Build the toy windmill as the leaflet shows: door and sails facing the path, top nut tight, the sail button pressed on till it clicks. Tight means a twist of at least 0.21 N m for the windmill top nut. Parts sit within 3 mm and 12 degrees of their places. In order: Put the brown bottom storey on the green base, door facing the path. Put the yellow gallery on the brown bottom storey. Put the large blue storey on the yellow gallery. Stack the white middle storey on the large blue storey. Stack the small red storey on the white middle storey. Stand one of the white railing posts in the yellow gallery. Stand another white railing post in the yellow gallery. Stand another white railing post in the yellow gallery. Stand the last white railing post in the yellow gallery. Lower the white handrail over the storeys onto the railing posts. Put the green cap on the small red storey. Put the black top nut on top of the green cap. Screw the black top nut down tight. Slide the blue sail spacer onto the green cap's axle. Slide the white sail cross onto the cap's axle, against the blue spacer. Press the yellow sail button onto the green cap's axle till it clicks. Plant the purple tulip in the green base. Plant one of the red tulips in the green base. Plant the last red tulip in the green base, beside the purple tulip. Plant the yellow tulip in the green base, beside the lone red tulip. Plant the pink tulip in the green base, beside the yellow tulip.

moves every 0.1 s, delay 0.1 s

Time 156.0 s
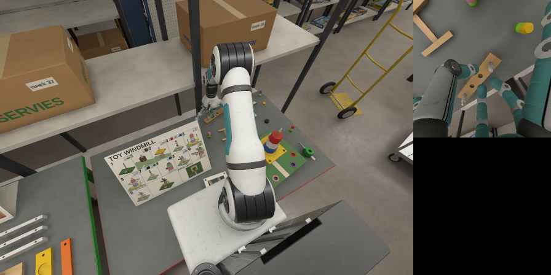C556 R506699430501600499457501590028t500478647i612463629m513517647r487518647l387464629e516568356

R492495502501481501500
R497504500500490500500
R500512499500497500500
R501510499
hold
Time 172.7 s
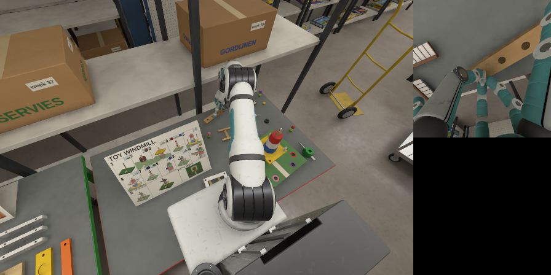C556 R527712454500600500433500574009t500489647i611464631m508511646r493510647l389464630e527594368

R500498499i494502505l506502505
R500493500i494502505l506502505
R501486500i494502504l506502504
R501479499i494502504l506502504
R501474497i493502504l506502504
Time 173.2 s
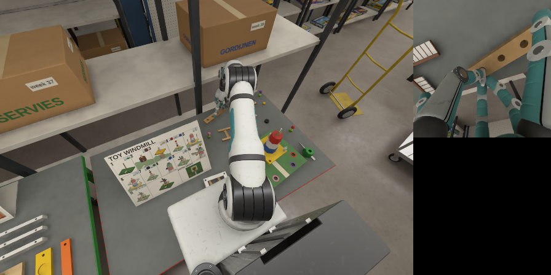C556 R527709454500600500433500574008t500490646i602467638m507510647r493510646l398467638e527592367

R499466490501501499500i493502504r505494496l507502504
R498462480501501498500i493502504l507502504
R495464467500501498500t500508495i494502503
R494470457499501497500l505502502
R493474450499501497500
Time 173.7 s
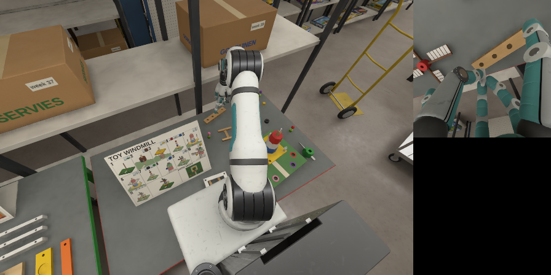C556 R526692446502600501434500575008t500489646i592470644m507510647r493510646l407470644e526573360

R492476445499500497500
R492476441499500497500
R494477440499500497500
R494478440499501498500
R493479440500502498500
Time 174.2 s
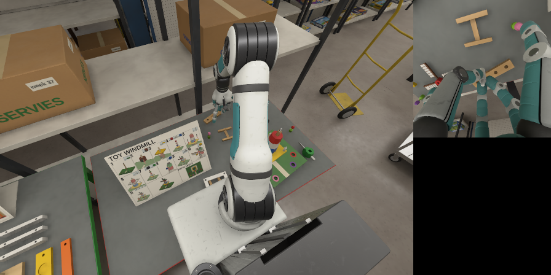C556 R522679417508600501435504576008t500489646i590471645m507510647r493510646l411471645e523549339

R491479439501505499500
R488479439501508500500
R485481440501514501500
R482484442502520502500
R483487448503521503500
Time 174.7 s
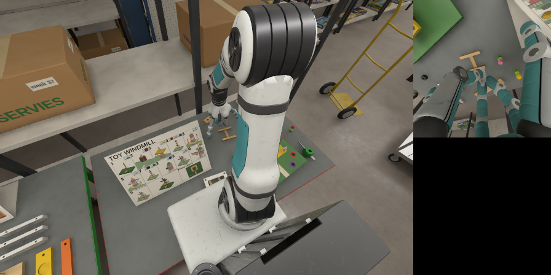C556 R516668384509600503445503584008t500489646i590471645m507510647r493510646l411471645e522533312

R485490457502518503500
R489493469501513503500
R493496481501509502500
R497498492
R499499498
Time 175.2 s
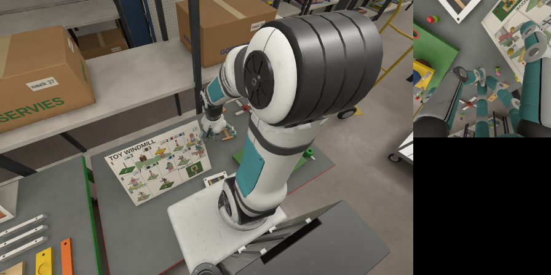C556 R509663364506600506472496596008t500489646i590471645m507510647r493510646l411471645e525528292

Rt500508496m495493495
hold
hold
hold
hold
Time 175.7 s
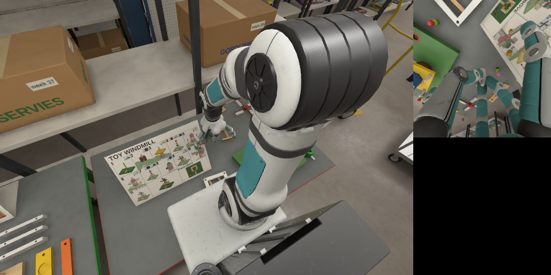C556 R508663363506600505473496596008t500489647i590471645m507510646r493510646l411471645e525528291

R501500501
hold
hold
hold
B499499500
B494495500
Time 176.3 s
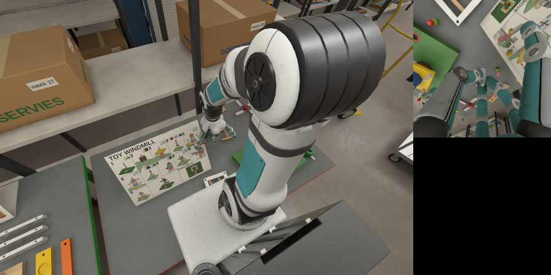C556 R508663363506600505473496596008t500489647i590471645m507510646r493510646l411471645e525528292

B488488500
B482482500
B477477500
B472472500
B467467500
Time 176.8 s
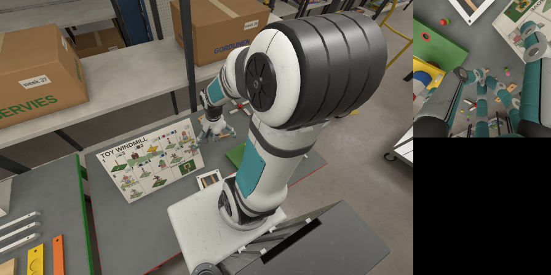C556 R509663363506600505473496596008t500489647i590471645m507510646r493510646l411471645e523528292

B463464500
B460461500
B458458500
B456457500
B456456500
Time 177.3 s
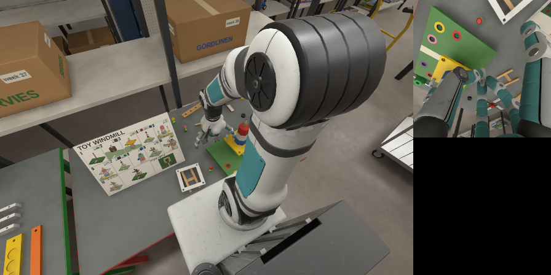C556 R508663363506600505473496596008t500489647i590471645m507510646r493510646l411471645e522528292

B456456500
B457458500
B459460500
B462462500
B465465500
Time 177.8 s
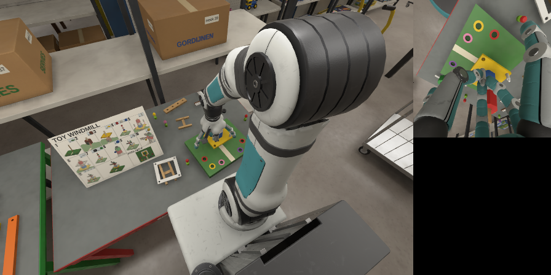C556 R508663363506600506473496596008t500489647i590471645m507510646r493510646l411471645e522528293

B469470500
B474475500
B480480500
B485485500
B491491500
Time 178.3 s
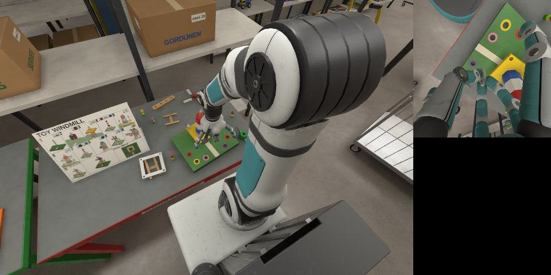C556 R508663363506600506473496596008t500489647i590471645m507510646r493510646l411471645e523528292

hold
hold
R491506503500503500500
R483514505501507501500
R473522508502512502500
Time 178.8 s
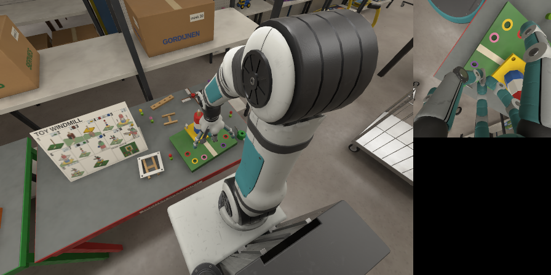C556 R506665364506600506476496597008t500489647i590471645m507510646r493510646l411471645e524528293

R465527509502516503500
R462527510502519504500
R464522508503520505500
R474513504503517504500
R485506502502513503500
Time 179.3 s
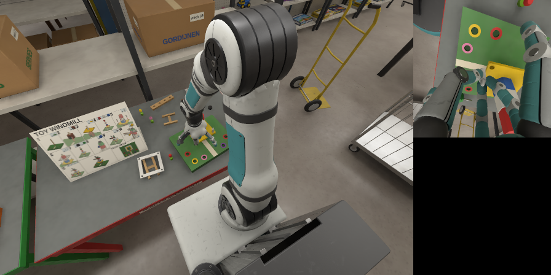C556 R487678369503600508508492599008t500489647i590471645m507510646r493510646l411471645e514533309

R495506502501508502500
R500509504
R502507504
hold
hold
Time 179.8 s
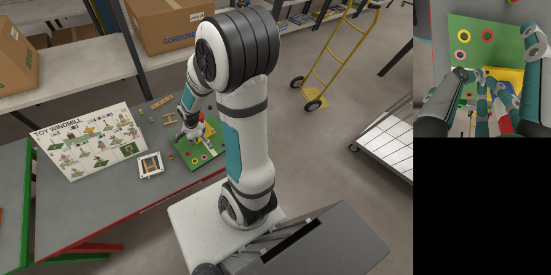C556 R485682370502600509518491598008t500489647i590471645m507510646r493510646l411471645e511535314

hold
hold
hold
R502499499
hold
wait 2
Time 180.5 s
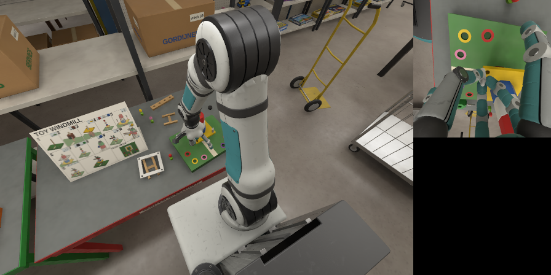C556 R485682370502600509518491598008t500489647i590471645m507510646r493510646l411471645e511535314

R504503507
R506506514
R507508516499500501500
R505509513
R503509507
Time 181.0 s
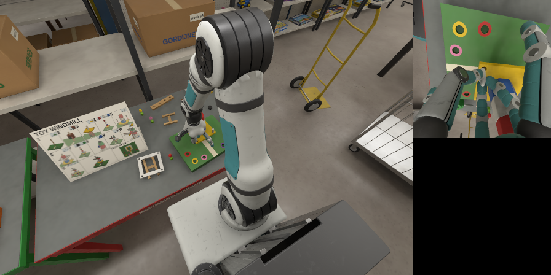C556 R487685376501600508518492598008t500489647i590471645m507510646r493510646l411471645e510537319

R501509502
hold
R501501499t500509495m494494496r505495497
hold
hold
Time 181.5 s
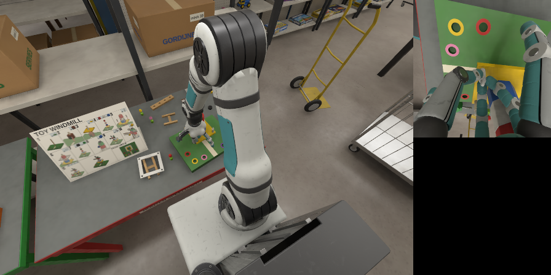C556 R487688377501600508518492598008t500489647i590471645m507510646r493510647l411471645e509539323

hold
R502500501
hold
hold
R501500499
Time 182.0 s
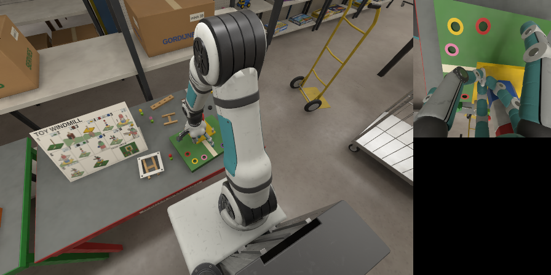C556 R487688377501600508518492598008t500490646i590471645m507511647r493510647l411471645e509540323

R501501499
R501502500
R501502500
R502502499
R502502499
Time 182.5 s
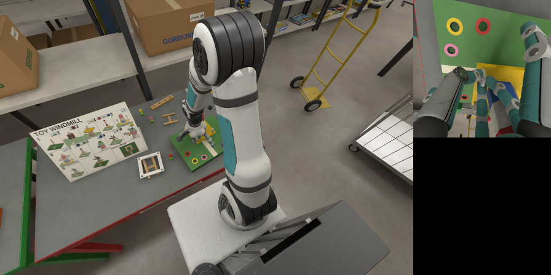C556 R487689377501600508518492598008t500490646i590471645m507511647r493510647l411471645e509540324

R501502500
hold
hold
Rt500508496m495493495r506494496
hold
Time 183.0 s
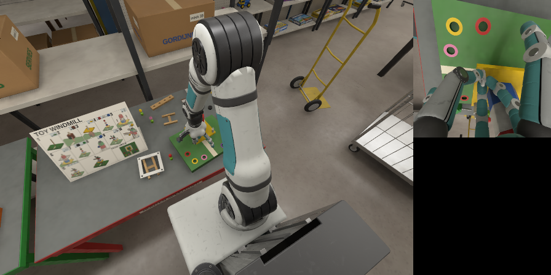C556 R487690377501600508518492598008t500490646i590471645m507511647r493510647l411471645e509540324

Rt500504498m497496498r503497498
Rt500500499m500501500r499500500
Rr499501500
Rt500499500m500501500
Rm500501500r500501500
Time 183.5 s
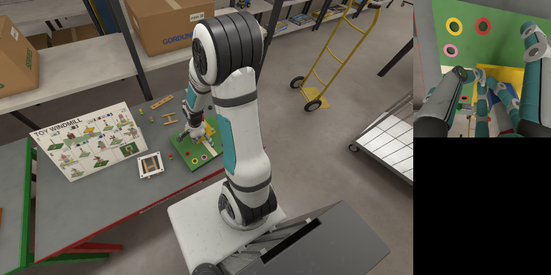C556 R487690377501600508518492598011t500488647i590471645m508512647r492511647l411471645e509540324

Rt500498500i501500499m501501500r499501500l498499499
Rt500494500i503499499m503504500r497504500l497499499
Rt500492500i511496494m504505500r496505500l487496493
Ri513496492m503504500r497504500l484495490
Ri513496491m502501500l485495490
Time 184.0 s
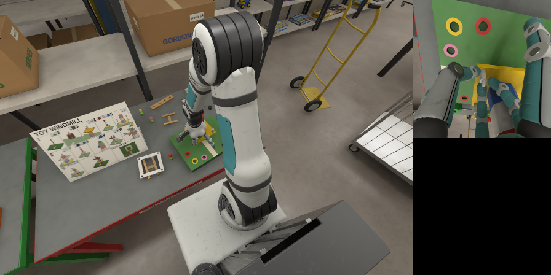C556 R487690377501600508518492598022t500481647i597468641m511516647r489515647l403469641e509540324

Ri512496491m501500500l489496492
Rl493497494
Ri506498495l496499496
hold
Rl496499496
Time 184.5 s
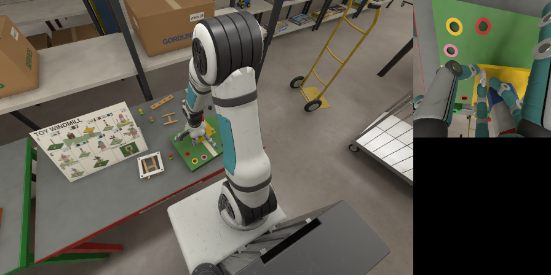C556 R487690377501600508518492598025t500479647i611464631m512516647r488516647l391464633e509540324

Rl496499496
Ri501500499
R501494499
R501485497
R500479490
R498477480
R493480471500496499500
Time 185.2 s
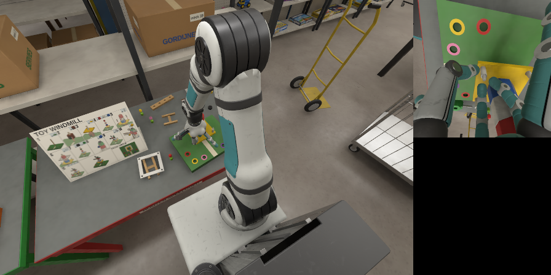C556 R487685375501600508518492598025t500479647i613464629m512516647r488516647l391465633e510538319

R488486466499489498500
R482493468498482497500t500497500m502502500r498503500
R477500475497476497500
R472505481496472497500
R469509485496471497500m501501500
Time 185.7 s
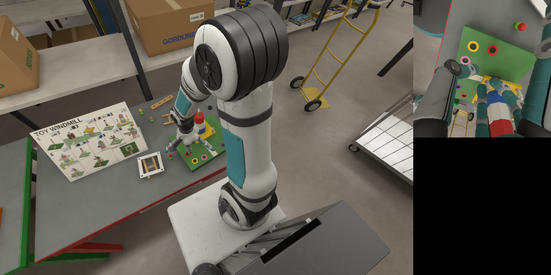C556 R479679360503600507492493599029t500477647i613464629m513518647r487518647l391465633e510533308

R467511488497471497500
R467512489497472497500
R464512488497472498500
R462513488497471499500
R461514488497471498500
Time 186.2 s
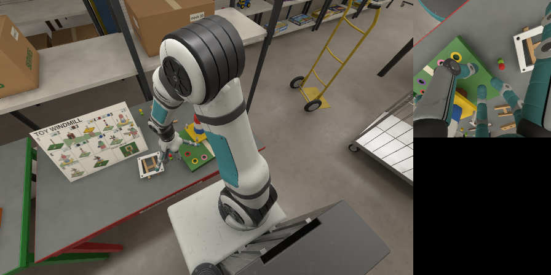C556 R460685353507600504441501581031t500477647i613464629m514519647r486519647l391465633e497538312

R460515488497472498500
R459516488497472498500
R459516488498471498500
R459515487498471499500
R459513487497472499500
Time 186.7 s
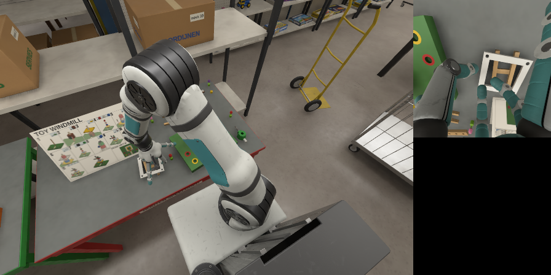C556 R438694347510599504408508538031t500477647i613464629m514519647r486519647l391465633e480548313

R460509488497472498500
R461504489497472498500
R468498491497474498500
R478493494498479498500
R488497496499487499500
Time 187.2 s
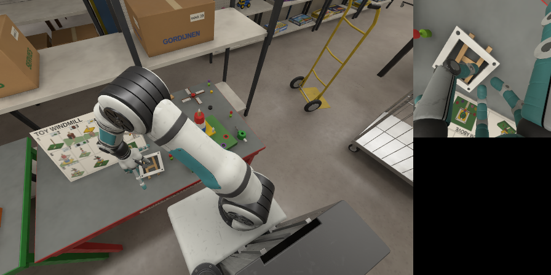C556 R416698341513599504402513485031t500476647i613464629m514519647r486519647l391465633e468558311

R497507498499494500500
R501510500
R501505500
hold
hold
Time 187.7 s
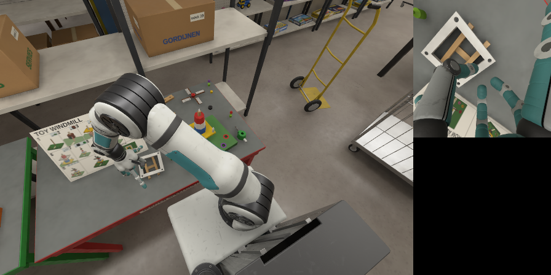C556 R413701340514599504405514473031t500476647i613464629m514519647r486519647l391465633e465561311

hold
R502509500
R502518500
R502520500
R502517500500501500500
